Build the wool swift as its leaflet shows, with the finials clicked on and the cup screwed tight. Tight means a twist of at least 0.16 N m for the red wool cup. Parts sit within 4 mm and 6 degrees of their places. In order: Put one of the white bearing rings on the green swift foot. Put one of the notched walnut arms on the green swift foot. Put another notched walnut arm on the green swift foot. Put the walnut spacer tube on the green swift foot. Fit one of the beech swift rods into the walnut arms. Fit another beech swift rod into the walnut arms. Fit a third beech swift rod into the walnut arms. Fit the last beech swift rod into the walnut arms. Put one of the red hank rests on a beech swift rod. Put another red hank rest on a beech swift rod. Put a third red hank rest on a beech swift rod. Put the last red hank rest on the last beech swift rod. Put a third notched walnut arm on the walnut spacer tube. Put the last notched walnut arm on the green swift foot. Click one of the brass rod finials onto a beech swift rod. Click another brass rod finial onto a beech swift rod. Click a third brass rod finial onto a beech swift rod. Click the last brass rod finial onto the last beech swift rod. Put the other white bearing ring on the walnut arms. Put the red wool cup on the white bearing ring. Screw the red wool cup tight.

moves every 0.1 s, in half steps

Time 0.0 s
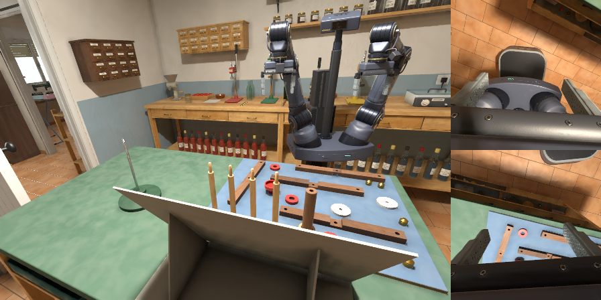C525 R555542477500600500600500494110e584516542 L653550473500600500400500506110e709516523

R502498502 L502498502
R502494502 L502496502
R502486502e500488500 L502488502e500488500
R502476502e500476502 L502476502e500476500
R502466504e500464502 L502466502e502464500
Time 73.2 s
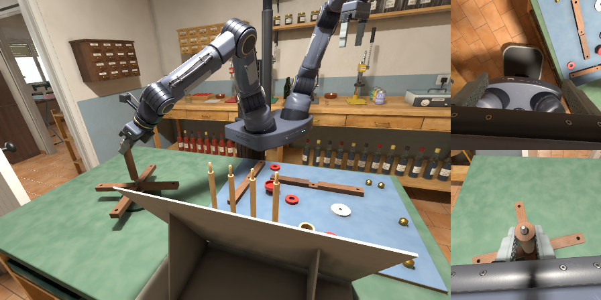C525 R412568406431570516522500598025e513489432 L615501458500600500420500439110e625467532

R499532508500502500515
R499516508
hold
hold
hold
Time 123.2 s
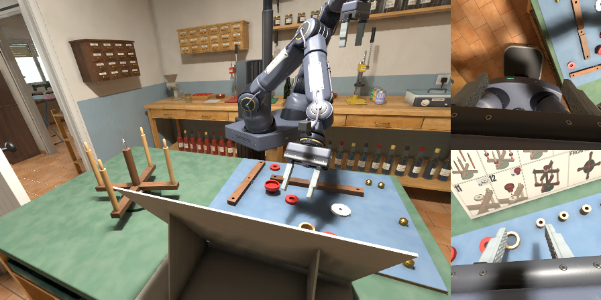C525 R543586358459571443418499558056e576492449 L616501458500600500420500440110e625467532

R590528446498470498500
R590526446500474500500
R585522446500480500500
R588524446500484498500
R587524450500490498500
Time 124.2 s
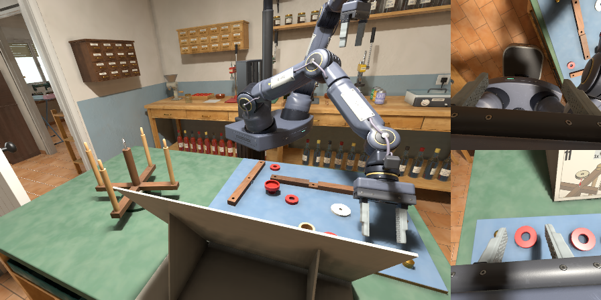C525 R583601332474570434407500537056e580514433 L616501458500600500420500440110e625467532

hold
hold
hold
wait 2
R498496502
hold
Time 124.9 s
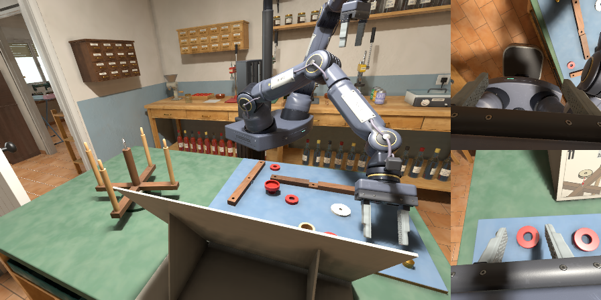C525 R583601332474570434407500537056e580515433 L616501458500600500420500440110e625467532

hold
R496518498
R491536493
R491544491
R495534490500500500500
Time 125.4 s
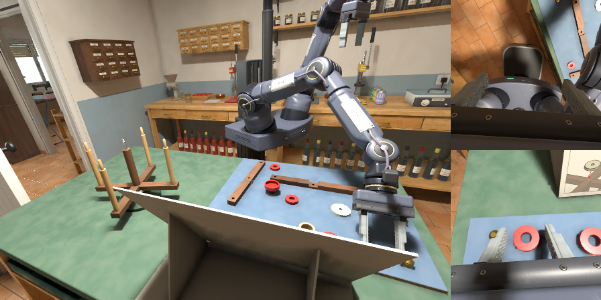C525 R582609330474571434407500537056e580520431 L616501458500600500420500440110e625467532

R498520496
hold
hold
R498496502500500500460
R498498502500500500460
R498500502500500500460
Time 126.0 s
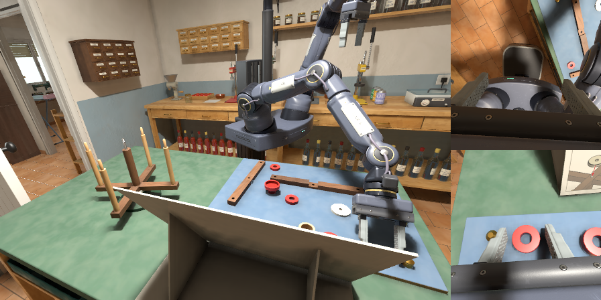C525 R581610329474571434407500537056e580522430 L615501458500600500420500440110e625467532

hold
R500498502500500500460
R500498502500500500461
hold
hold
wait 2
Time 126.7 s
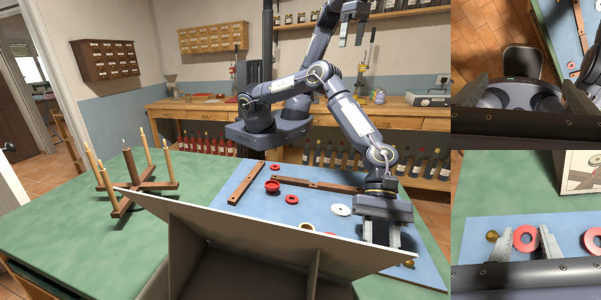C525 R581610329474571434407500537038e580523430 L616501458500600500420500440110e625467532

R500480504
R496458506
R483438513500504500500
R465428520500508500500e490440525
R444428532500514500500
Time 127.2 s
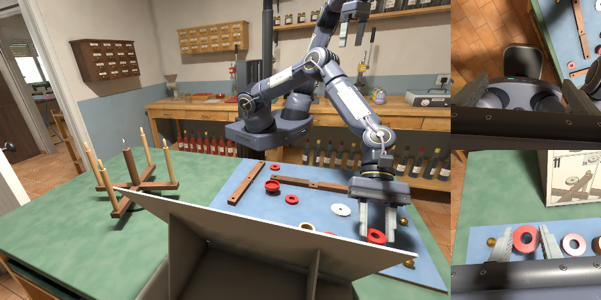C525 R578599332472571435408500539038e578512433 L615501458500600500420500440110e625467532

R427434539500522500500
R415440546500528500500
R409446550500532500500
R407454550500534502500
R405460549500536502500
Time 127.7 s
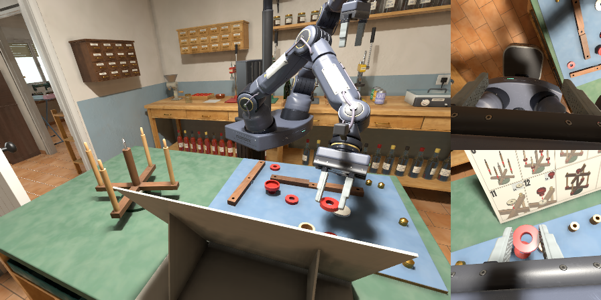C525 R552583345455571446423500564038e574497441 L615501458500600500420500440110e625467532

R407466548500534500500
R407468550500534500500e483474515
R404468555500534500500e483476515
R402466559502534502500e479474513
R404468557502534502500
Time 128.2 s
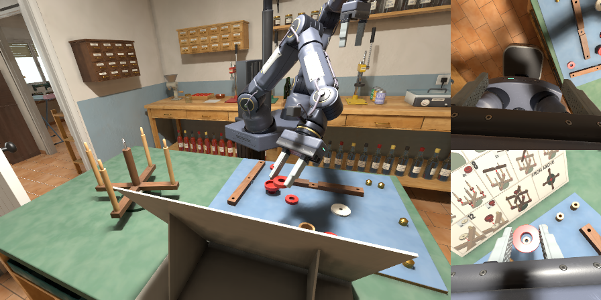C525 R527574359440571463447500585038e568488446 L615501458500600500420500440110e625467532

R404470555500536500500
R406470555500536500500
R407470552500534502500
R409470550500532502500
R409470552500534500500
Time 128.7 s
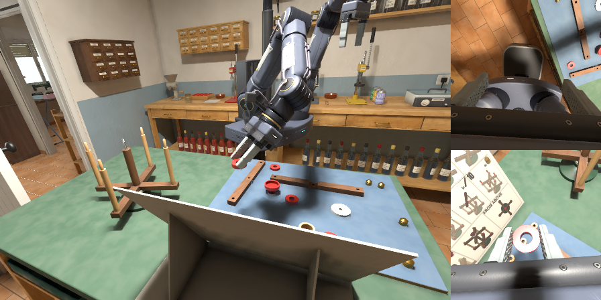C525 R501566373431571484477500597038e559482447 L615501458500600500420500440110e625467532

R411468552500534500500e472488498
R408468554500534500500e472492496
R408470554500532500500
R409470552500532502500
R411470552500534502500
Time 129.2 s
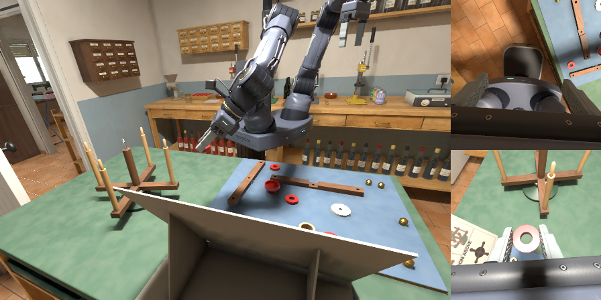C525 R476558388430571506509500600038e549479446 L615501458500600500420500440110e625467532

R411472552500532500500
R411474552500528500500
R413476552500524500500
R419480548500516500500e465498492
R429484541500508502500
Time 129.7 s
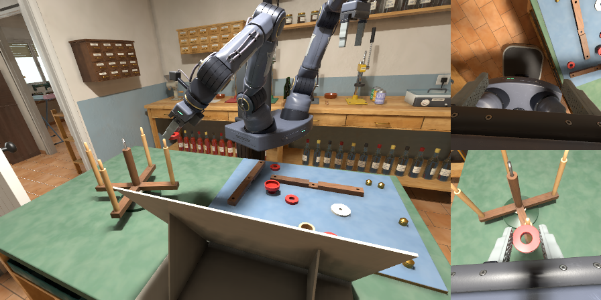C525 R452553401433571522530499595038e538478444 L615501458500600500420500440110e625467532

R452494527
R469502520
R485504509
hold
hold
hold
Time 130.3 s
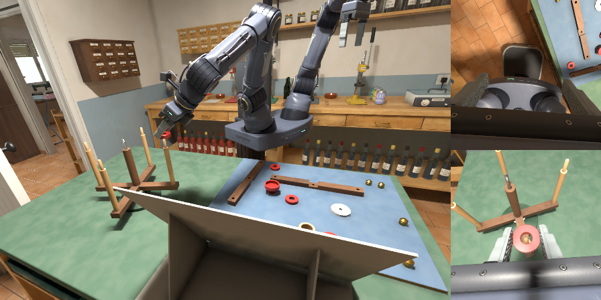C525 R446553403432570522530499595038e534478443 L615501458500600500420500440110e625467532

hold
hold
R502498504
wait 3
R498500504
R496504504
R496506502500500502500
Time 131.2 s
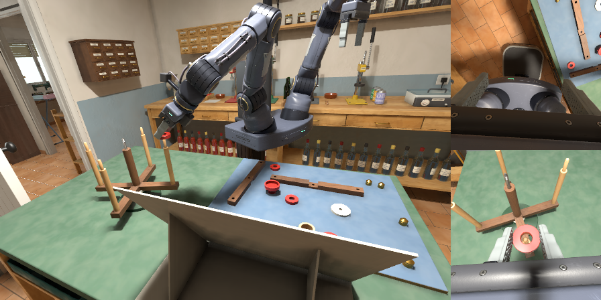C525 R446554404432570522530500595038e534478443 L615501458500600500420500440110e625467532

R498506502500500506500
R500506502503500508500
R502506504503500508500
R502506504503500508500
R502506502503500510500
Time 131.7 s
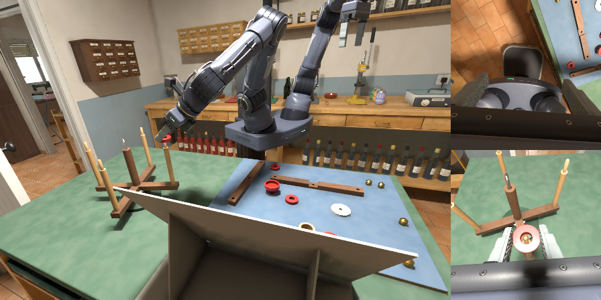C525 R446556404428565523530499595038e538482439 L615501458500600500420500440110e625467532

R502508502503500510500
R504508504503500510500
R504506504501500508500
R504506502503500508500
R502506502503500508500
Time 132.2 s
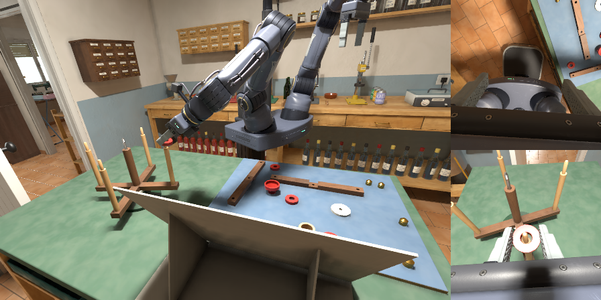C525 R447559403422558525530500595038e543486435 L615501458500600500420500440110e625467532

R502506502
R500508504500500502500
R498510504
R498508504
R496506504
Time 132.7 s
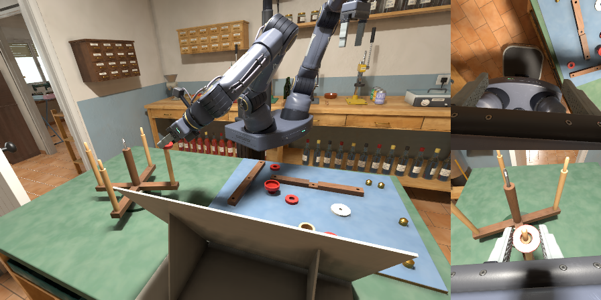C525 R447561403421556525530500595038e544489433 L615501458500600500420500440110e625467532

R496508504
R496508504498500496500
R498506504497500490500
R498506504495500484500
R500508502495500482500
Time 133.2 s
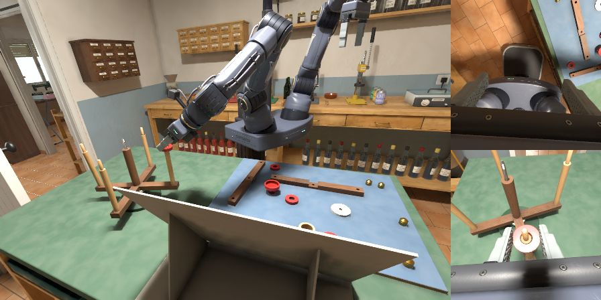C525 R446564404426563524531500595038e540487434 L615501458500600500420500440110e625467532

R500506502495500484500
R500506502495500486500
R500508502495500488500
R500510502
R500508504
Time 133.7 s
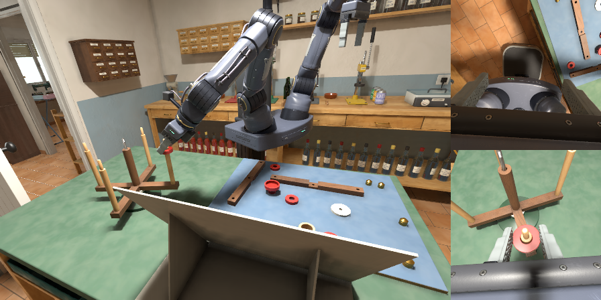C525 R446567404433571522531500595038e534484436 L615501458500600500420500440110e625467532

R500506502
R500502502
hold
hold
R500514504
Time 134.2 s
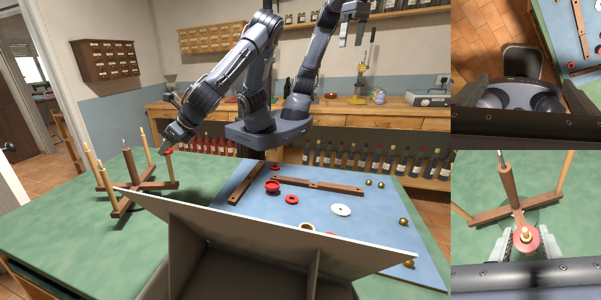C525 R446568403433571522530500595038e534484436 L615501458500600500420500440110e625467532

R500530504
R500546504
R502556504e508536467
R502568504e507544461
R502574502e503548460
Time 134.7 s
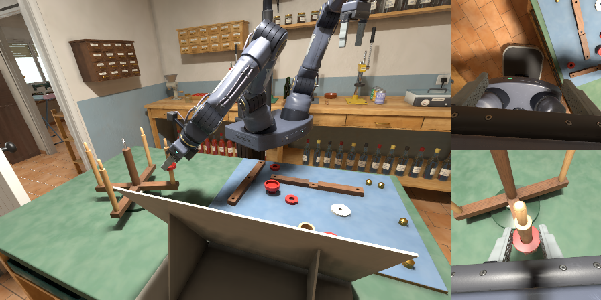C525 R446584404433570522531500595038e535492428 L615501458500600500420500440110e625467532

R502568500e502546464
R502558502e502540470
R502542504e501530480
R500528504500500498516e499522486
R500514502e497512492
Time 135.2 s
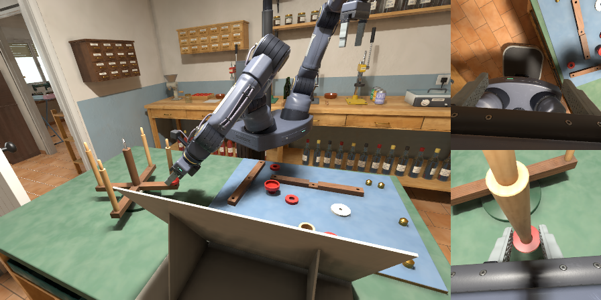C525 R446596404433571522531499595038e536502421 L615501458500600500420500440110e625467532

R500504502e500504498
hold
hold
hold
hold
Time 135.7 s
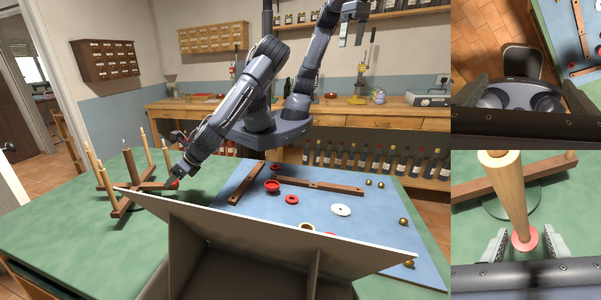C525 R446597404433571522531499595054e536503421 L615501458500600500420500440110e625467532

hold
hold
hold
hold
hold
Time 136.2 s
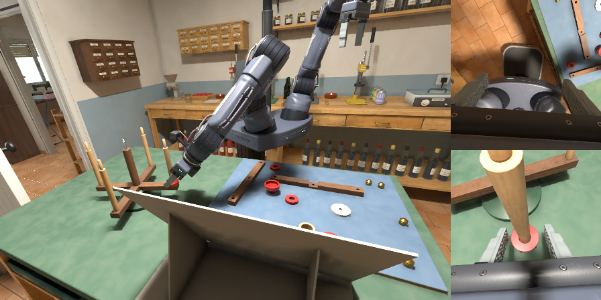C525 R446597404433571522531499595054e535503421 L615501458500600500420500440110e625467532

hold
hold
hold
hold
hold
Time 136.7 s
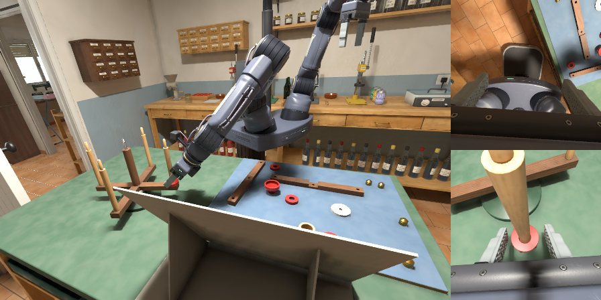C525 R446597404433571522531499595054e535503421 L615501458500600500420500440110e625467532

R512486499
R528472494
R549458487
R565454480498498500500
R578460471500492502500
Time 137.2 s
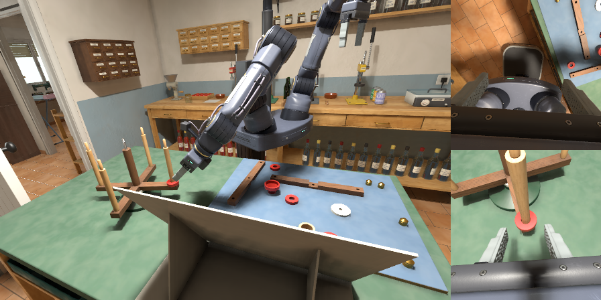C525 R456589400433571521530500595054e542497426 L615501458500600500420500440110e625467532

R586470464500486500505
R591482458500480500500
R591492458500478500500
R597498453500476500500
R597502451500474500504
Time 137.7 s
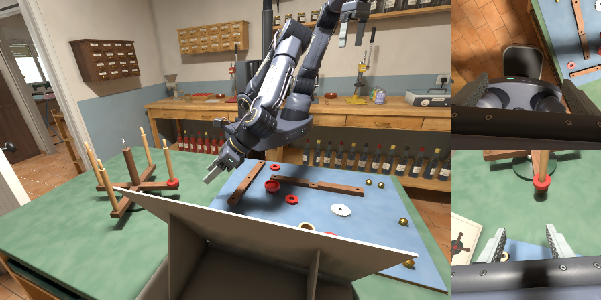C525 R483585386430571507509500600059e555493433 L615501458500600500420500440110e625467532

R593506454500476500497e551512513
R593510452500476500500
R591512450500476500500
R595512447500474500500
R597510447498474500500
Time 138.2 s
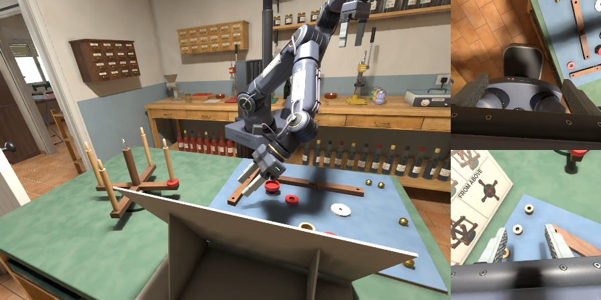C525 R509588372430571490485500599056e567497436 L615501458500600500420500440110e625467532

R593510452498476500500
R597512449500476498500
R595514449500476498500e530530498
R593516450500480500500
R595518449500484500500
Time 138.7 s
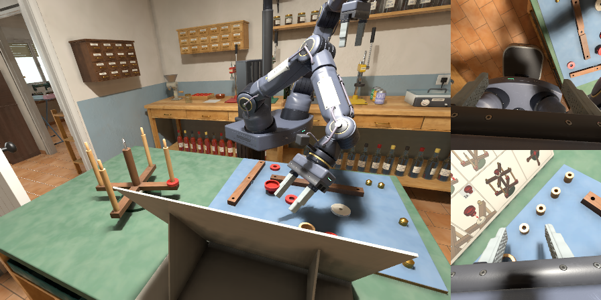C525 R533592358433571477467500594056e575504436 L615501458500600500420500440110e625466532

R591518452
R587518456
R579520460
R572522465
R548522475
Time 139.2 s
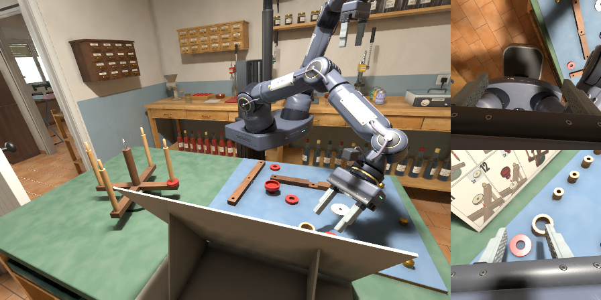C525 R558599345434571475463499593056e579520429 L616501458500600500420500440110e625466532

R529522486
R512512495
R502502500
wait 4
R498496502
hold
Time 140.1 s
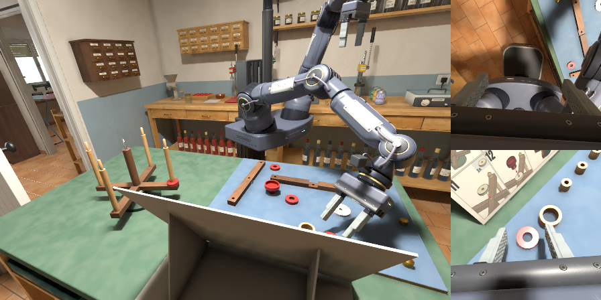C525 R560601344434571474463500593056e579526428 L616501458500600500420500440110e625466532

hold
hold
R496518500
R492536501498498500500
R492542499
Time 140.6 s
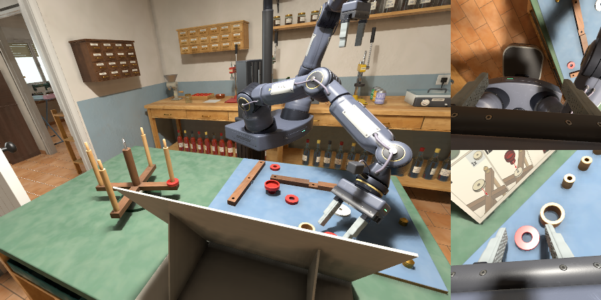C525 R559606343434571473463500593056e579528427 L615501458500600500420500440110e625466532

R494534498
R496520500
R498504502500500500500
hold
R500498502500500500460
R500498502500500500460
R500498502500500500460
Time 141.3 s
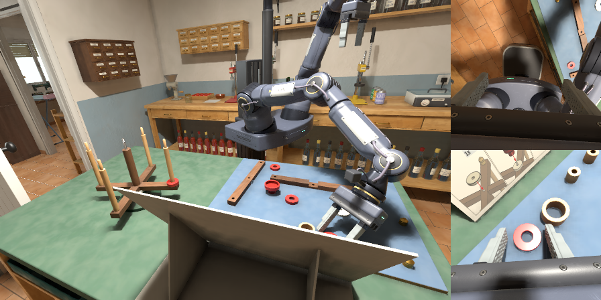C525 R558610343434571474463500593056e579532426 L615501458500600500420500440110e625466532

hold
R500498502500500500460
R498498502500500500490
R498498502500500500490
R498498502500500500490
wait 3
R500498504
hold
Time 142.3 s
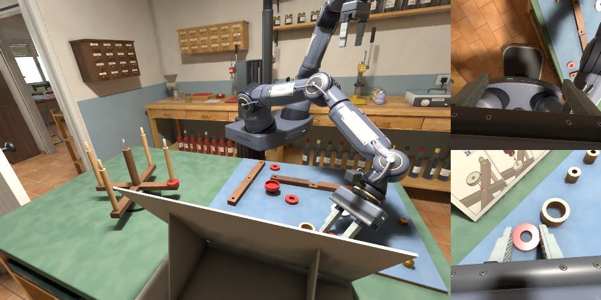C525 R558610343434571474463500593038e579532426 L615501458500600500420500440110e625466532

hold
hold
R498480502
R494460504
R477442510e501456512
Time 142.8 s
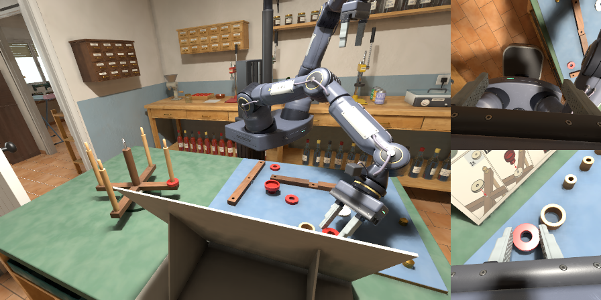C525 R557605343434571474463500593038e579528426 L616501458500600500420500440110e625466532

R455434513500502500500
R435432514500504500500
R419438518500506500500
R409446520500506502500
R407452520500506502500
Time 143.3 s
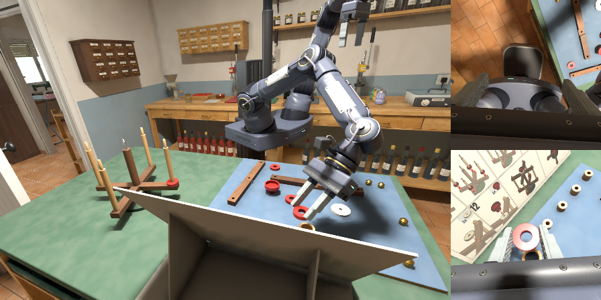C525 R537589347433570476466500594038e574511430 L615501458500600500420500440110e625467532

R403456521500508500500
R403460521498508500500
R401462521500508500500
R403464523500508500500
R405466521500506500500e464474500
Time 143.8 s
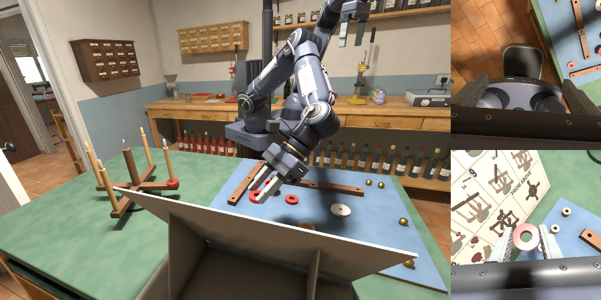C525 R510579353432571481473500596038e562499431 L615501458500600500420500440110e625467532

R399464519500506502500
R397466519500508502500
R395468521500508500500
R399468521498506500500
R401466521498506500500
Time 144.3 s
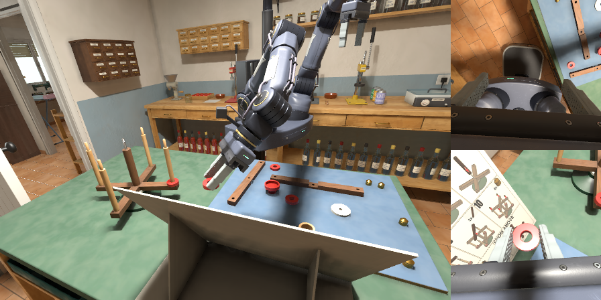C525 R482571358431570485479500598038e549492431 L615501458500600500420500440110e625467532

R399466521500508500500
R399466523500508500500
R399468523500508500500
R397470523500506502500
R397470523500506502500
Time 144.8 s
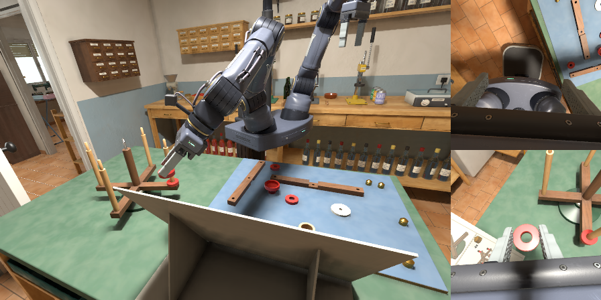C525 R457563363430571490486500599038e534489431 L615501458500600500420500440110e625467532

R399468521498506500500
R401470523498508500500e447508494
R403472523498508500500e449512491
R401470523500506500500e445514492
R403472521500504500500
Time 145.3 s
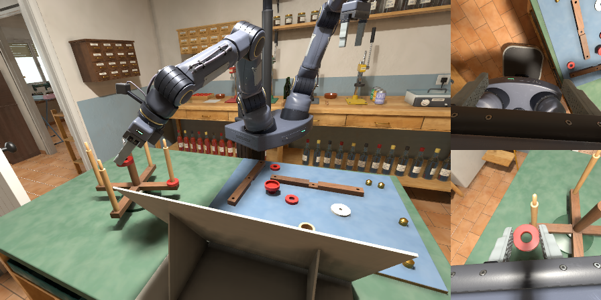C525 R430556368429571495492500600038e519491429 L615501458500600500420500440110e625467532

R409476520
R423482517498502500500
R445492512
R466502508
R484502505
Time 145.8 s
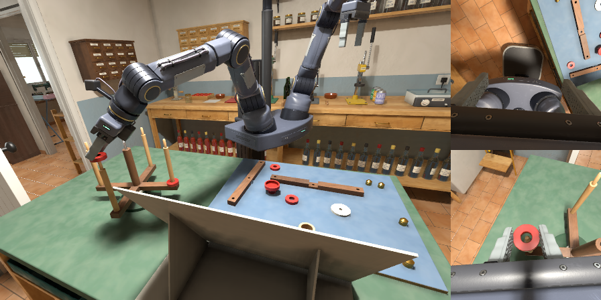C525 R410553371429571496494500600038e507496429 L615501458500600500420500440110e625467532

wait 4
R502498504
hold
R502498504
hold
hold
hold
R500502502500500502500
R500504502500500506500
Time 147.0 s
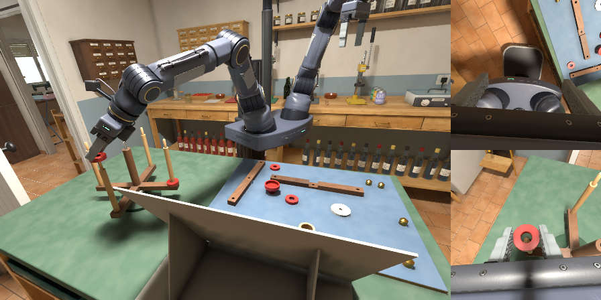C525 R411554371429570496494500600038e507496428 L615501458500600500420500440110e625467532

R502506502501500508500
R502504502501500508500
R502506502501500508500
R502506502499500510500
R504506504499500510500
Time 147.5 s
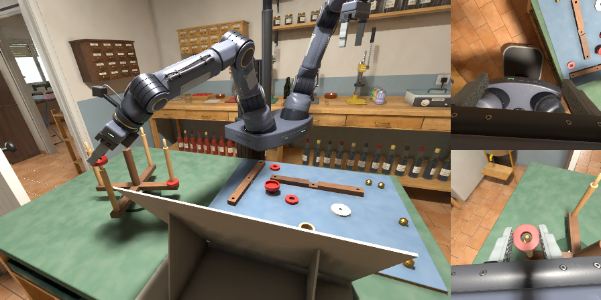C525 R411556371424564496494500600038e511497426 L615501458500600500420500440110e625467532

R504504504499500508500
R502506504499500508500
R502508504499500510500
R502508504501500510500
R502506502501500508500
